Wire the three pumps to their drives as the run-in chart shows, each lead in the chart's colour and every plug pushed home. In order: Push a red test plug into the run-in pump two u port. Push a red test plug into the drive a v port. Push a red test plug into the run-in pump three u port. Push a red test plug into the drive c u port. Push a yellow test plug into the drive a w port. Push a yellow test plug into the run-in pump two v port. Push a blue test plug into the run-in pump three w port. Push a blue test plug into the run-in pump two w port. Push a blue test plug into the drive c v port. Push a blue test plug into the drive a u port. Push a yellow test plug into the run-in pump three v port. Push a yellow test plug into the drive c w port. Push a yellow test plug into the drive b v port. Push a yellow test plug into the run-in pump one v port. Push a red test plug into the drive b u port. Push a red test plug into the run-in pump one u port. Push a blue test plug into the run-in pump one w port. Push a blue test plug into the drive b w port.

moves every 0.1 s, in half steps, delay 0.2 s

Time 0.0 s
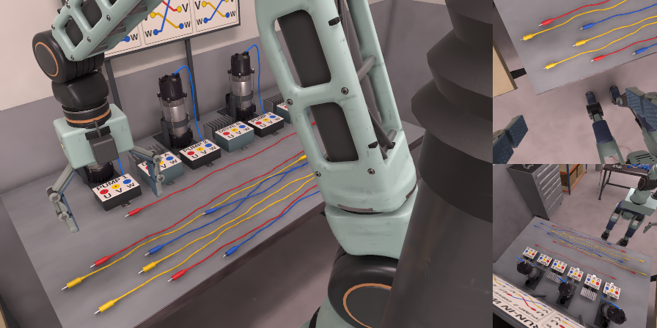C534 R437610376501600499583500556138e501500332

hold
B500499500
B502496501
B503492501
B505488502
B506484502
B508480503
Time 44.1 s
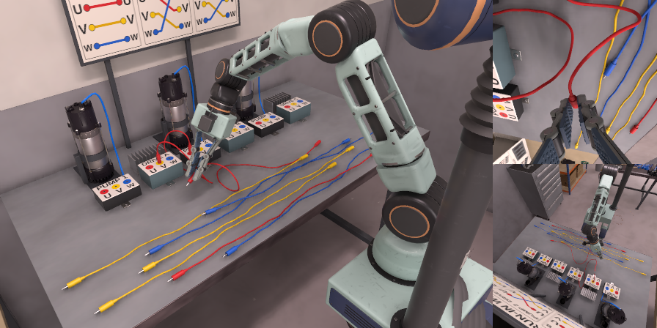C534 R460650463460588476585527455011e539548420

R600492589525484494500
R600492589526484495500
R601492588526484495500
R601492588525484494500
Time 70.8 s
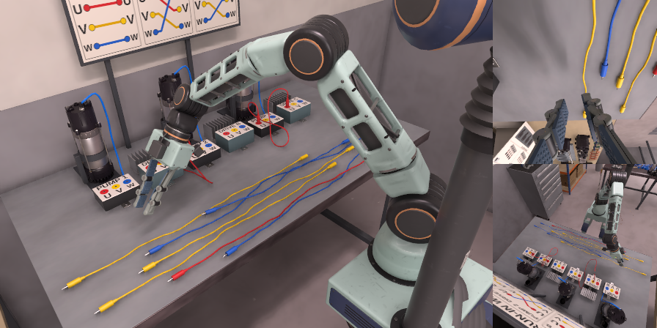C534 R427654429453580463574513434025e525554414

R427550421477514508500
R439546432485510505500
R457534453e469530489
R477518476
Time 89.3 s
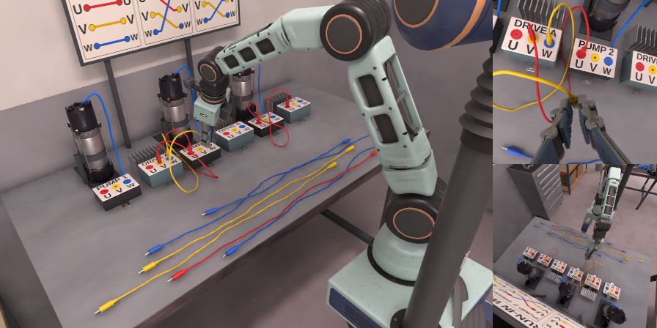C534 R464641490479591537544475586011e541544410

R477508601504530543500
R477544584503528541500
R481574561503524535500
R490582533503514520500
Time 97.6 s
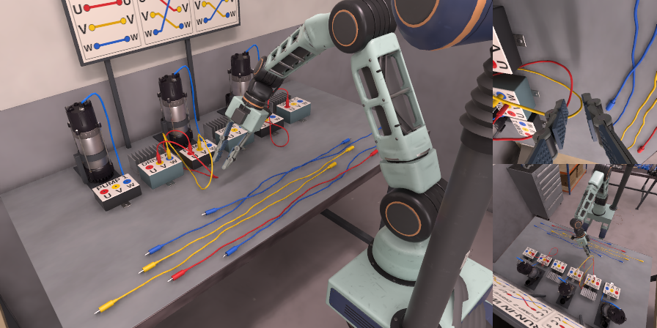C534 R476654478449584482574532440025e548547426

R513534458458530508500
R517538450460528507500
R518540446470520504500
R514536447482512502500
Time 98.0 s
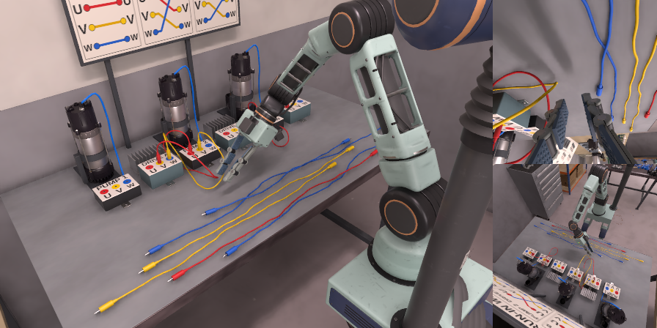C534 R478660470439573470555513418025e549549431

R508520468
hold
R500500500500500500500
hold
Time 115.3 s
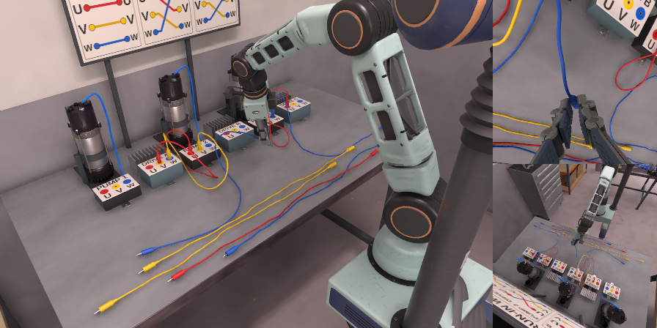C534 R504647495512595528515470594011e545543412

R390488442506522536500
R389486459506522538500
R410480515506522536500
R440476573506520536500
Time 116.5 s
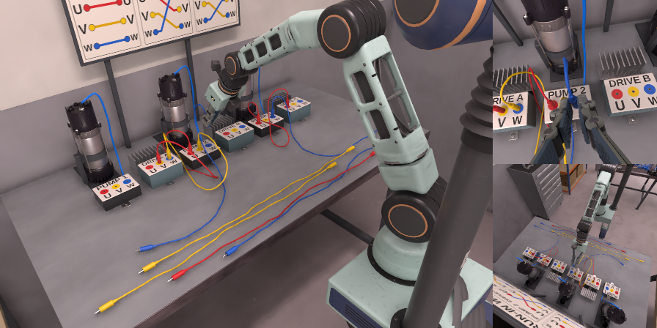C534 R464642517460579547573496569011e541548422

R503542503
hold
R504502499
hold
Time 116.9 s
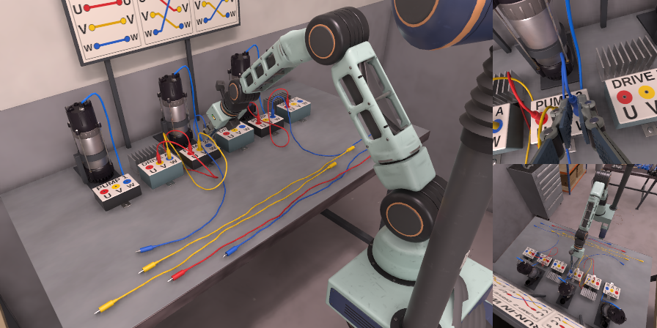C534 R463656523456574551576500565011e538554431

hold
hold
hold
R501504502
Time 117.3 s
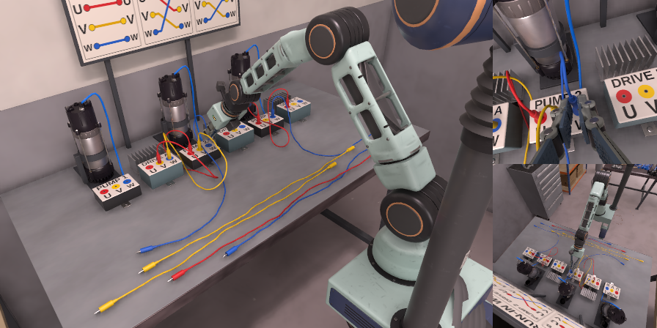C534 R463656523456574551576500565011e539554431

R501508502499500503500
R500510500499500504500
R502512499
R500512500
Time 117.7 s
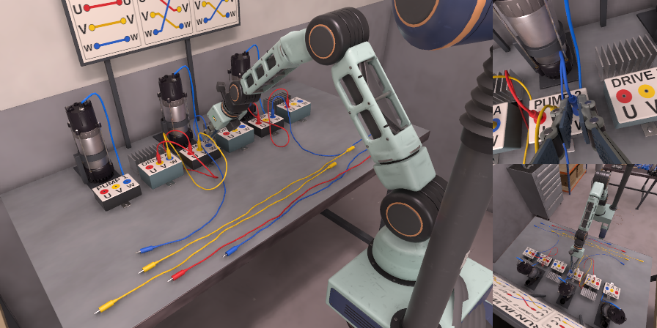C534 R463657523456574551576500565011e539554432

R500512500
R500510500
R500510500
R500514500
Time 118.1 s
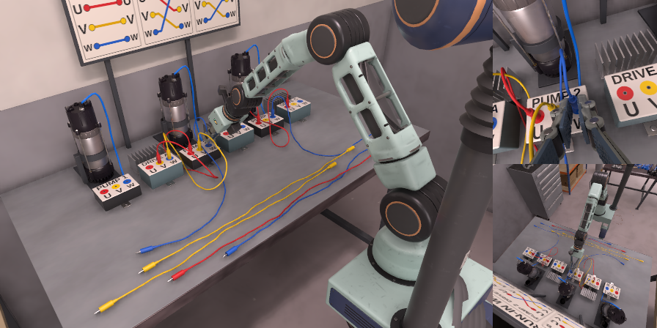C534 R463660523455573551576501565011e540555433

R502516499
R502520499
R502518499
R502522499
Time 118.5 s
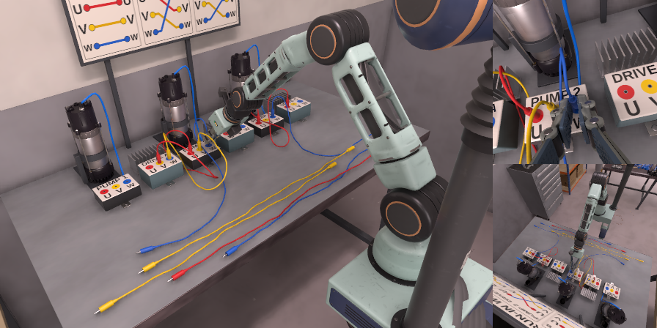C534 R463661523455573551576501565011e539555434

R504526499
R503530497
R503534497
R505536496
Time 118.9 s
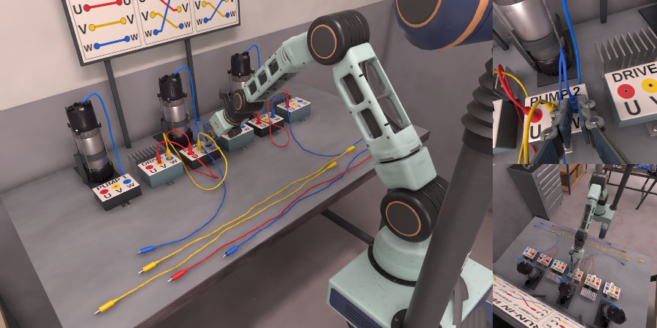C534 R463662523454572552576501565011e540556435

R506534494
R506538494
R506544494
R506548494
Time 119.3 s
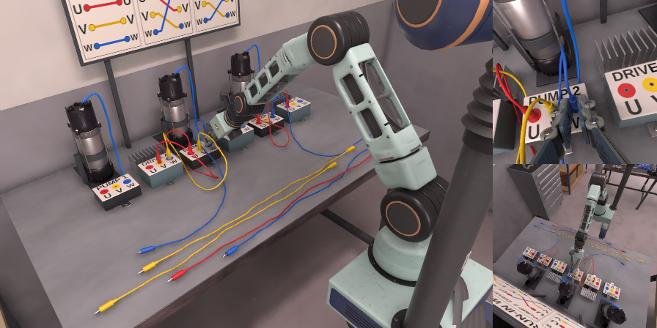C534 R463663523453571553576501565011e540556436

R508552493
R497506503499500498500
R497504503497500499500
hold
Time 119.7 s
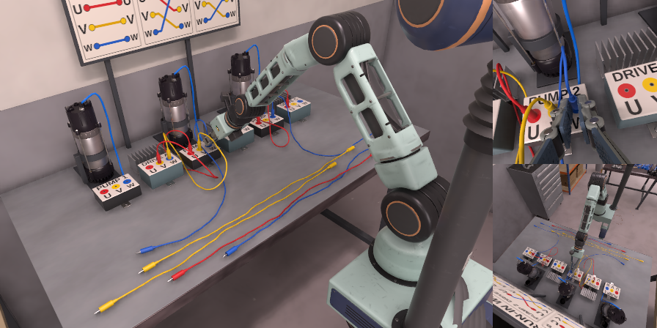C534 R463663523452569554576501565011e540557437

hold
hold
hold
R499508503
R499512503
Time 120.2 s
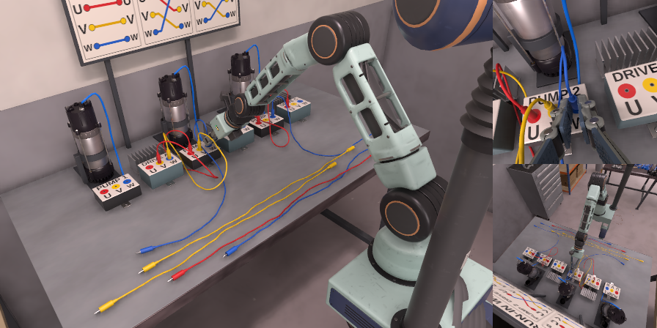C534 R463663523453570553576501565011e540556436

hold
hold
R498502501
hold
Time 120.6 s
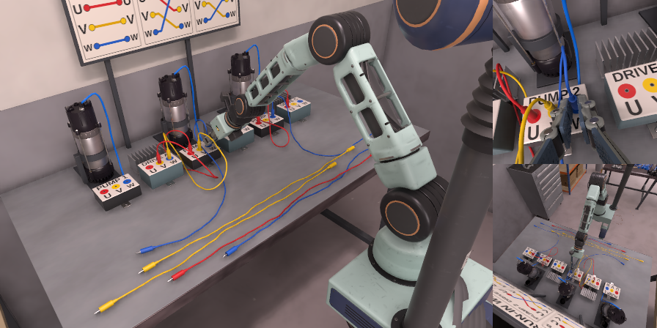C534 R463663523452569554576501565011e541556436

R498502501500500500500
hold
R500500500
hold
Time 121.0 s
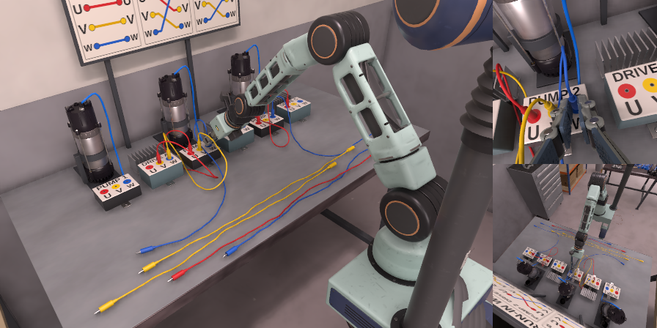C534 R463663523453570554576501565011e540556436

hold
hold
R500500500500500500511
hold
hold
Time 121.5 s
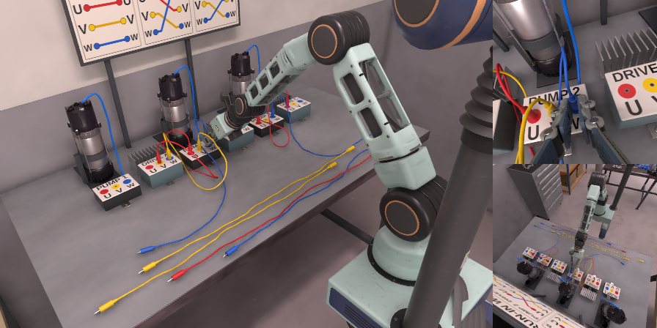C534 R463663523452570554576501565011e541556436

hold
R503498497
R520492478
R542480461499498496500
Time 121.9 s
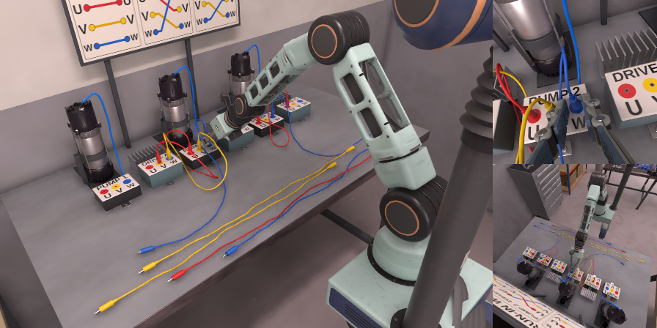C534 R463663523452570554576501565022e541556436

R569458454498492488503
R588444460497486478503
R606442481497480467500
R613452502496474457500
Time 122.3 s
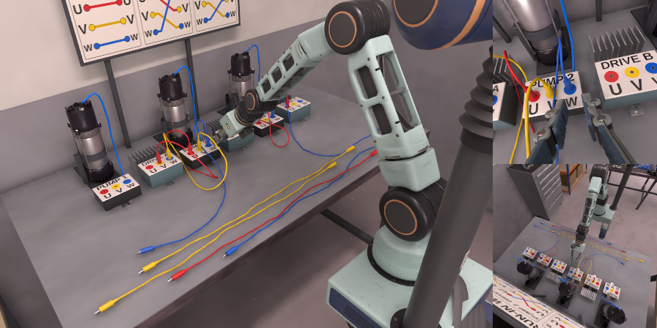C534 R474657515455573552573497568025e547549430

R620462517495470453500
R620472523495470453500
R622482529495470453500
R619492534497472453500
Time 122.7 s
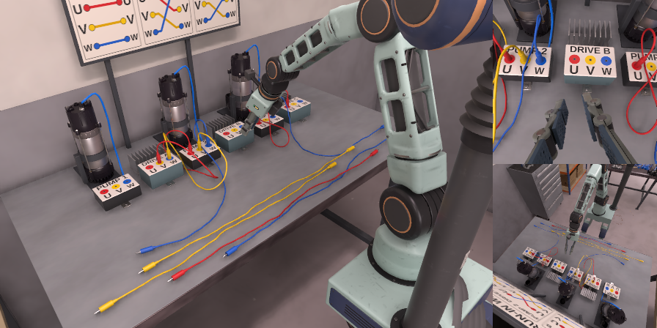C534 R498647515469585542554479581025e559542422

R620500538497472453500
R616506539497470453500
R620510542497470453500
R617510541497472453500
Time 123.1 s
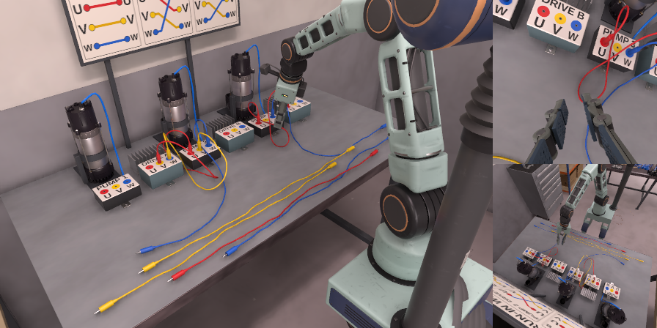C534 R524645522491593535526468591025e563543424

R617512541497472453500
R615512540497472454500
R616512539497472454500
R614514538497472454500
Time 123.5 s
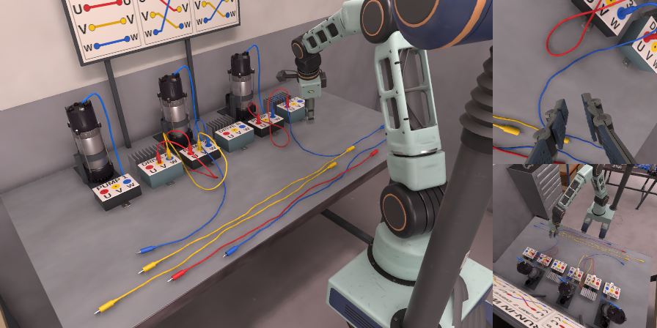C534 R549648531515593533494467594025e563546431

R614520538497472454500
R612526538497470454500
R612534538499470452500
R612540538499470454500
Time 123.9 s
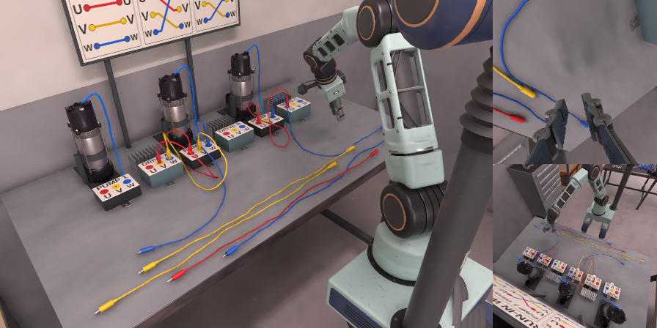C534 R574651539537585536464477591025e563549437

R607550536499472458500
R604552533498476463500
R585546528500484475500
R562536521
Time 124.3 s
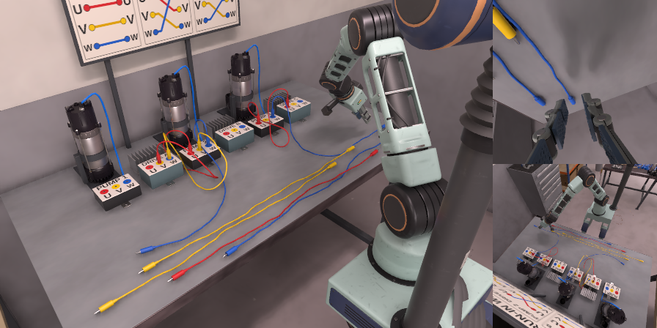C534 R598661547554571545441494581025e561556445

R531520511501498497500
R509506503
hold
hold
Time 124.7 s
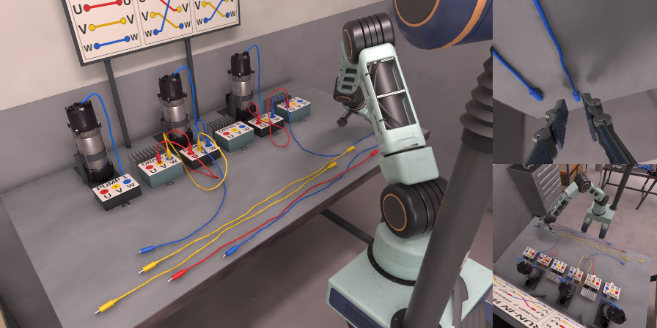C534 R609667551557567547437500577025e560562452

R515506512
R530510526500502500500
R542522537500504500500
R542528538500504500500
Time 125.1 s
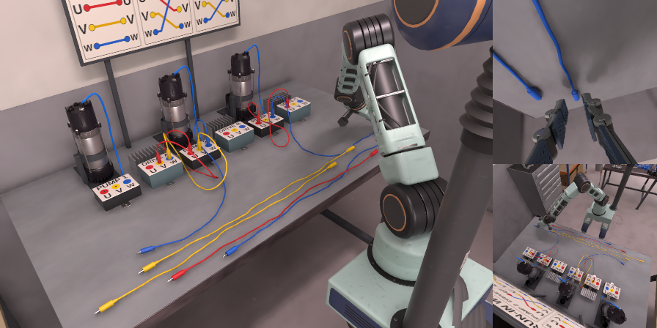C534 R611668553557567547437500578025e560563453

R530530528
R515524512
R503516501502500499500
R500508500
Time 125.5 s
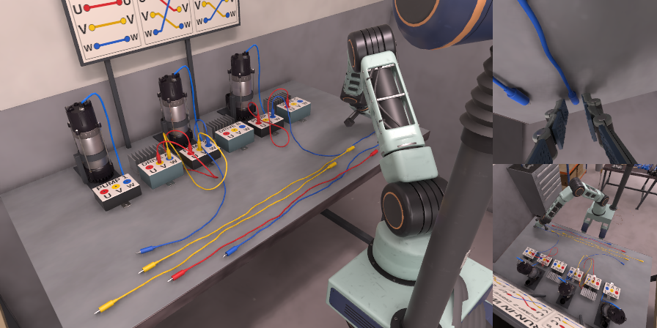C534 R619674559558567545439500579025e565570460

R498506501
hold
hold
R500506500500500500475
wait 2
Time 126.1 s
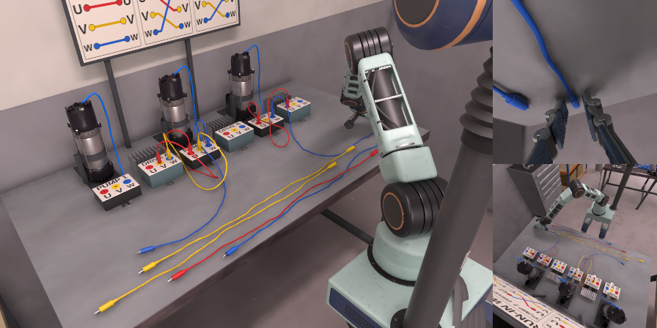C534 R619675559559566546439500579025e564572461

hold
hold
hold
R496504501
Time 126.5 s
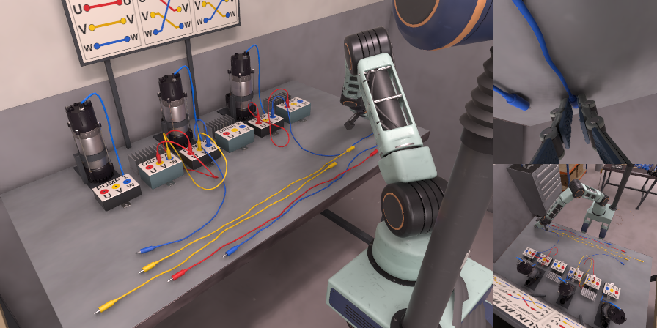C534 R620675559560566546439500580011e564572461

hold
hold
R486476503499500504500
R472446503501504508500
R459422503504516520500
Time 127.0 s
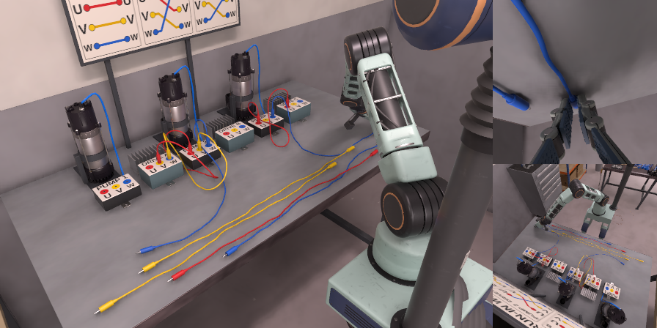C534 R619675559559566546439500579011e564572461

R448420503507526534500
R440426503507530540500
R437438500508530542500
R430452498510532541500
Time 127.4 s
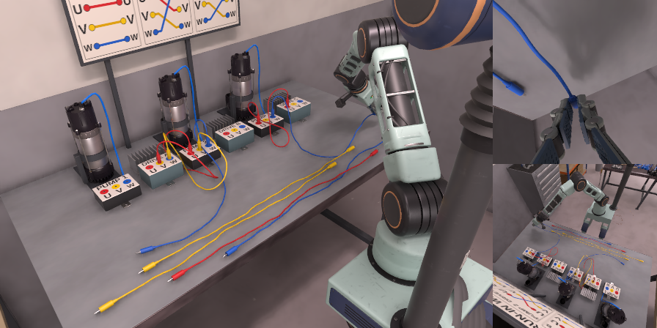C534 R609659560552575541452486586011e569564455

R427460497510532543500
R427466497510532543500
R429472501508532542500
R425474504508532542500
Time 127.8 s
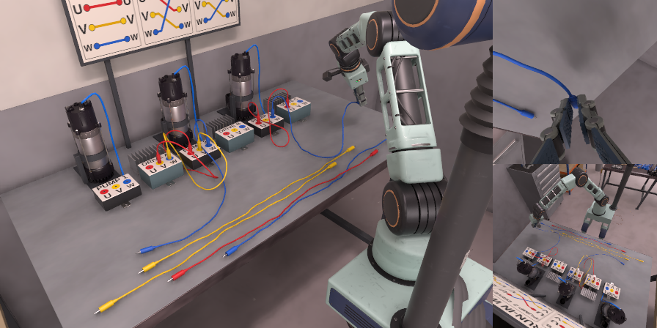C534 R594648560537586536480469593011e572560452

R429476509508532542500
R431476515510534543500
R431480521510532543500
R431482525510532543500
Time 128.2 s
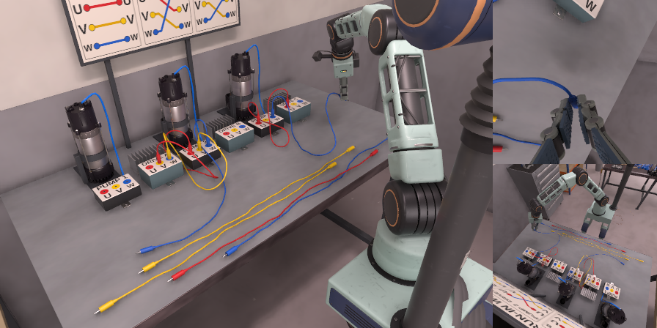C534 R578643561518592535514462592011e574559451

R434484531510530543500
R436486536510532543500
R442488541510532541500
R446490546510530541500
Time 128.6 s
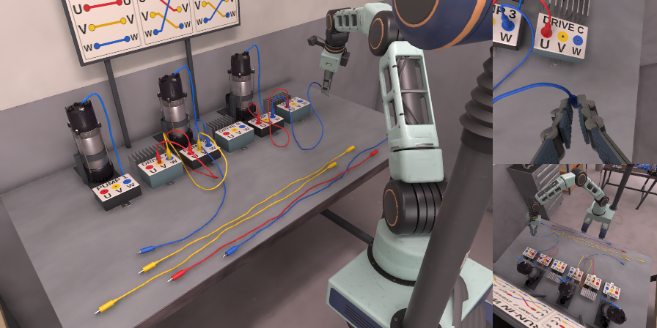C534 R564639567498592540547466581011e574560452

R447494549510530541500
R450500553512532542500
R452508552512532542500
R455532549511530540500
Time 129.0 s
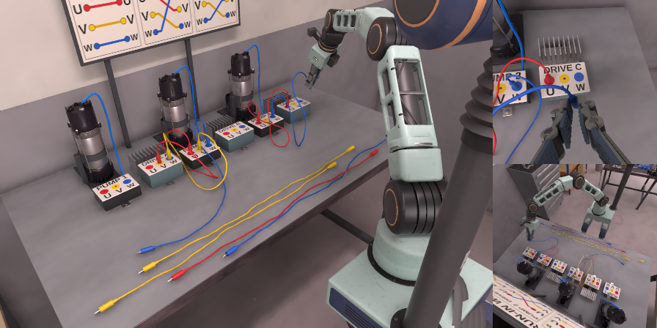C534 R552637577481586548573480565011e575564456

R462558544510528535500
R474574530506518523500
R487570513503506509500
R499542503
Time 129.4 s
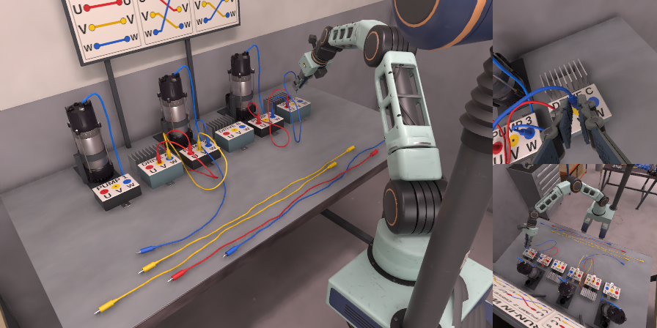C534 R543646587471575559589499546011e576570461

hold
hold
R500500500500500500500
hold
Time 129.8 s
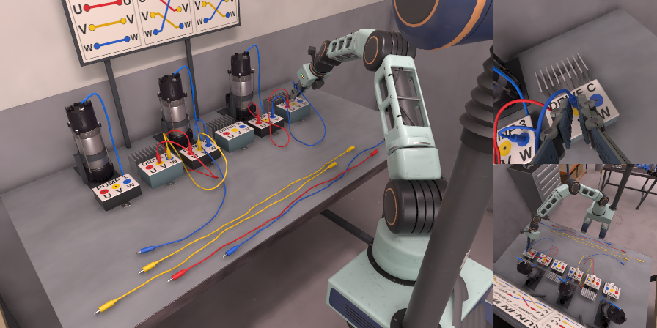C534 R542653588470574560589500545011e577574463

R500500500
hold
hold
hold
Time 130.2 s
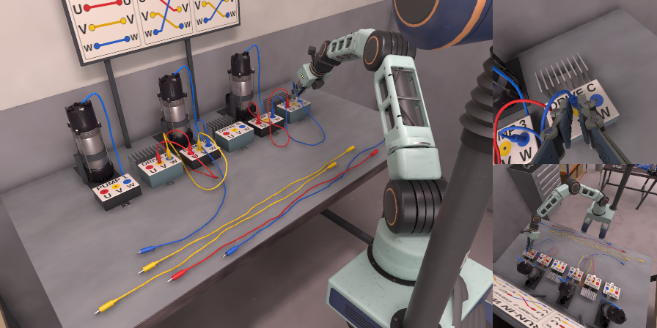C534 R542653588470574560589500545011e577574463

R500504500
R498510501501500502500
R498514501
R500512500
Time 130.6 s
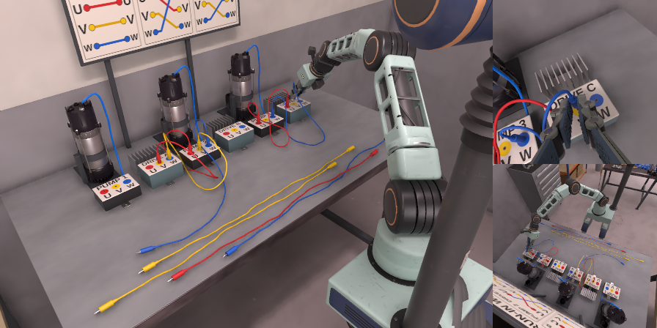C534 R542654588470574560589500545011e577574463

R500510500
R500512500
R500512500
R499516498
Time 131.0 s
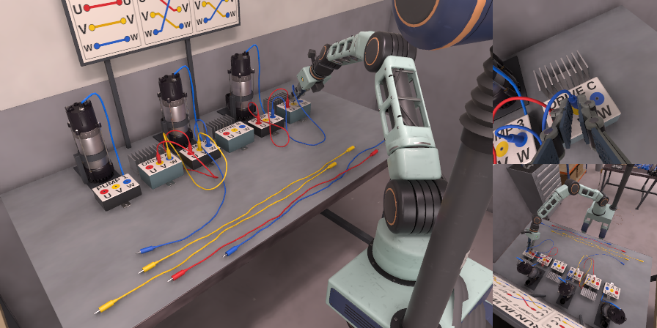C534 R542656588469574560589501545011e577575464

R501520497
R501524497
R499522498
R499520498
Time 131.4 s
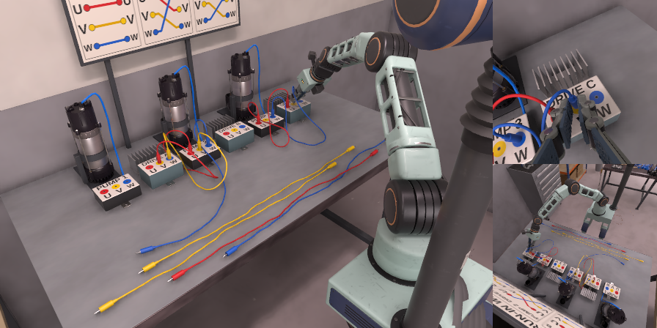C534 R542657588469573561590500545011e578575464

R499524498
R501530496
R501534496
R501538496
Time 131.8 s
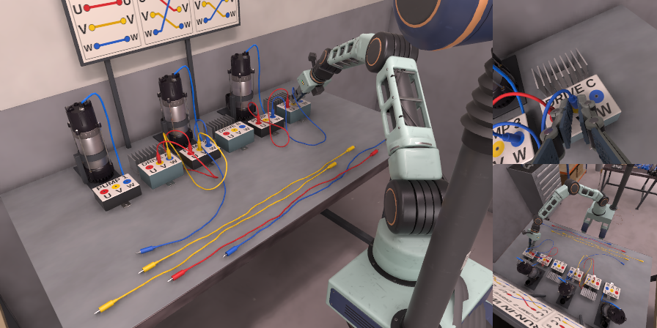C534 R542658588469572562590500545011e578575464

R500542494
R500546494
R500550494
R500554494
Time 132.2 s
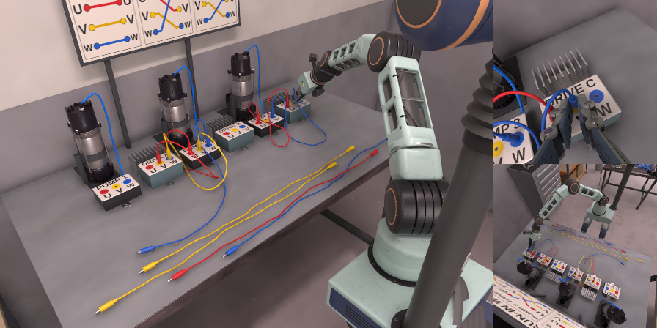C534 R542658588469571563590500544011e579575464

R499554492
R501554489
R501558489
R499506504498500501500
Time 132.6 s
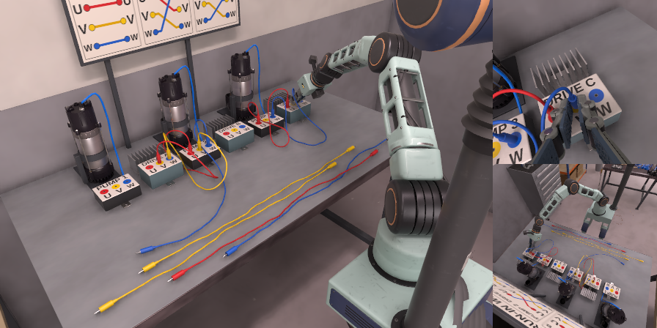C534 R542660588468570564590500544011e580576465

hold
hold
hold
hold
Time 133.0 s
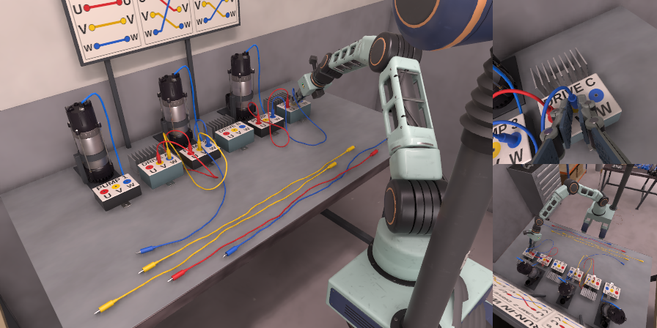C534 R542660588468570563590501544011e580576464

hold
R499508503
R499512503
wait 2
R501502502
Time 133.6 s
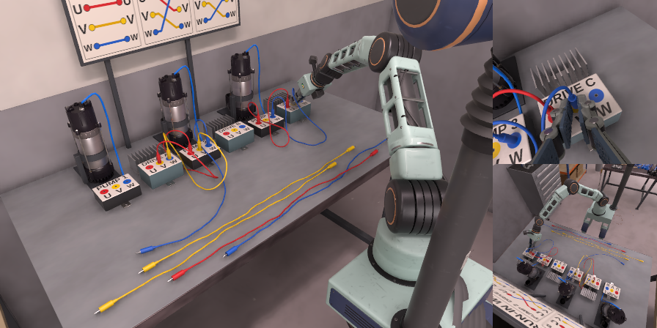C534 R542660588468570564590500544011e580576464

hold
hold
hold
R500500500
hold
